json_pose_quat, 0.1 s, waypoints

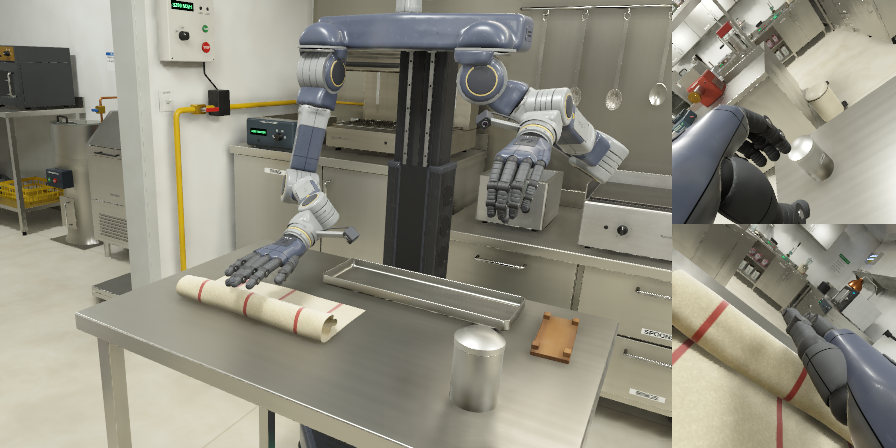R 560 5 12, 47 2 -88, 88 4 47, 31, tips 55 104 75, 27 143 97, 4 155 100, -18 142 102, -39 122 86. L 438 379 225, 34 0 -94, -94 0 -34, 49, tips 15 -14 124, 21 -79 125, 4 -79 126, -12 -80 122, -28 -81 109. Base. Camera 1314 612 448, -82 -51 -28, -53 85 3
{"right": {"position": [0.560, 0.005, 0.012], "rotation": [0.166, 0.669, 0.703, 0.174], "gripper": 0.031, "thumb": [0.055, 0.104, 0.075], "index": [0.027, 0.143, 0.097], "middle": [0.004, 0.155, 0.100], "ring": [-0.018, 0.142, 0.102], "little": [-0.039, 0.122, 0.086]}, "left": {"position": [0.438, 0.379, 0.225], "rotation": [0.120, -0.696, 0.697, -0.123], "gripper": 0.049, "thumb": [0.015, -0.014, 0.124], "index": [0.021, -0.079, 0.125], "middle": [0.004, -0.079, 0.126], "ring": [-0.012, -0.080, 0.122], "little": [-0.028, -0.081, 0.109]}, "base": [0.000, 0.000, 0.000]}

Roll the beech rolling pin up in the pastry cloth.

{"right": {"position": [0.571, 0.006, 0.010], "rotation": [0.165, 0.668, 0.704, 0.172], "gripper": 0.030, "thumb": [0.056, 0.104, 0.075], "index": [0.026, 0.142, 0.098], "middle": [0.005, 0.155, 0.101], "ring": [-0.018, 0.144, 0.098]}, "left": {"position": [0.438, 0.379, 0.224], "gripper": 0.050, "ring": [-0.013, -0.080, 0.122], "little": [-0.027, -0.081, 0.109]}}
